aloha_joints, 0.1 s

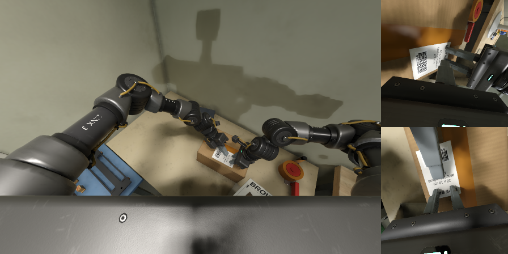R joints 60 49 -92 132 -66 -36 103, 348 -219 149, 15 24 -96, 85 -52 0, 26. L joints 80 -7 -123 78 -17 25 -31, 373 -178 175, -44 -60 -67, -40 -54 74, 0. Torso joints 899. Base. Head 0 56. Camera 120 0 783, 56 0 -83, 0 -100 0
[1.396, -0.123, -2.153, 1.366, -0.302, 0.439, -0.545, 0.00, 1.044, 0.855, -1.604, 2.302, -1.146, -0.630, 1.790, 0.24, 0.899, 0.000, 0.000, 0.000, 0.001, 0.977]

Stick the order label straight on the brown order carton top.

[1.352, -0.145, -2.170, 1.309, -0.294, 0.446, -0.569, 0.00, 1.032, 0.855, -1.605, 2.287, -1.135, -0.636, 1.771, 0.24, 0.899, 0.000, 0.000, 0.000, 0.004, 0.978]
